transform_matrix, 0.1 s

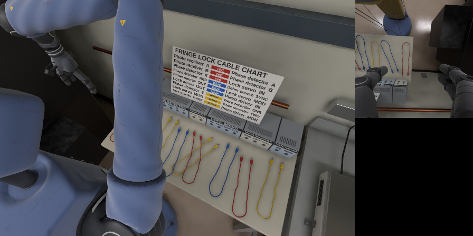R 424 350 401, 1 0 -100, 0 100 0, 128, tips 0 -77 177, 15 74 178, -15 74 178. Base. Camera 135 -369 1001, 45 31 -84, 47 -88 -7
matrix: -1.000 0.000 0.005 0.424 0.000 1.000 -0.002 0.350 -0.005 -0.002 -1.000 0.401; gripper: 0.128; thumb: 0.000 -0.077 0.177; index: 0.015 0.074 0.178; middle: -0.015 0.074 0.178
base: 0.000 0.000 0.000

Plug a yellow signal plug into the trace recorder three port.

matrix: -1.000 -0.009 -0.005 0.434 -0.009 1.000 -0.002 0.296 0.005 -0.002 -1.000 0.387; gripper: 0.112; thumb: 0.000 -0.071 0.177; index: 0.015 0.062 0.178; middle: -0.015 0.062 0.178
